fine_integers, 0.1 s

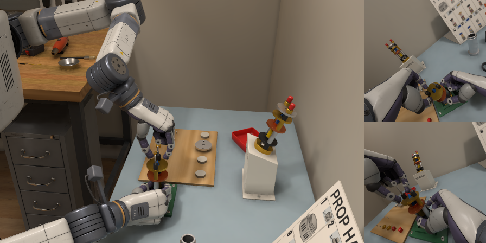R 539 -107 864, 5 93 -36, 99 -1 12, 7, tips 22 31 124, 17 63 125, 6 43 72, -10 40 64, -21 39 58. L 539 -82 946, 2 0 -100, -100 1 -2, 12, tips 15 -28 124, 15 -66 126, 7 -44 70, -10 -41 63, -22 -39 57. Base. Camera 677 -840 1475, -9 86 -50, 99 11 1
53916,-10660,86410,-14441,-15516,-11238,736,2216,3081,12369,1693,6294,12495,581,4339,7214,-1014,4004,6449,-2114,3889,5815,53880,-8242,94596,-22012,22160,-253,1170,1548,-2820,12402,1530,-6580,12566,666,-4401,7024,-1022,-4062,6330,-2185,-3922,5668,0,0,0

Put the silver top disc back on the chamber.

53853,-10637,85091,-14577,-15555,-10959,830,1482,2960,12393,1498,6338,12510,624,4339,7186,-1025,4020,6426,-2099,3933,5764,54079,-8264,95718,-22021,22171,-225,1155,1553,-2754,12411,1490,-6624,12566,666,-4400,7223,-1028,-4022,6537,-2111,-3902,5885,-6,0,0
